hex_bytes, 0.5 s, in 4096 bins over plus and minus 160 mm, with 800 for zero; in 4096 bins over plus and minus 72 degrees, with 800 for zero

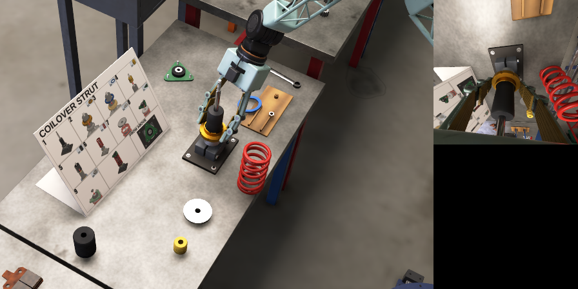R 120 1403 1221, -34 88 -34, 72 2 -69, 83. Camera 1520, 7 77 63, 100 -9 0

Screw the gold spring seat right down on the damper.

80B8188109817F6ADF9D1
